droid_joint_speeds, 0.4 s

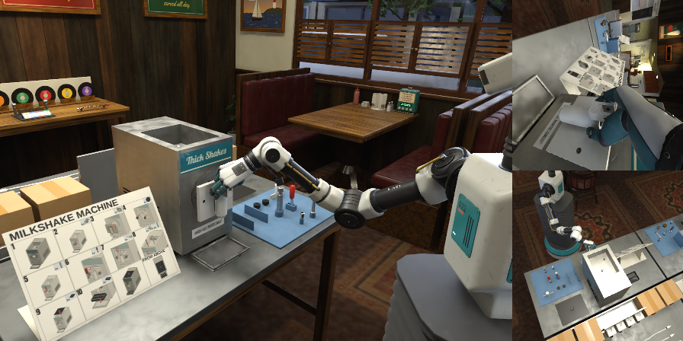R joints 41 32 88 40 -75 -64, 642 -435 236, 51 -42 -75, 64 77 0, 32, tips 16 22 124, 25 70 125, 7 69 125, -10 43 56, -22 42 51. Torso joints 336. Base. Camera 490 689 759, 3 -93 -36, -100 -4 3

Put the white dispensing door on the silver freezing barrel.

[0.06, -0.01, -0.11, 0.00, 0.02, -0.06, 0.82, 0.000, 0.000, 0.000, 0.000, 0.000, 0.000, 0.000, 0.000, 0.000, 0.000, 0.000, 0.000, 0.000, 0.000, 0.000, 0.000, 0.000, 0.000, 0.000]
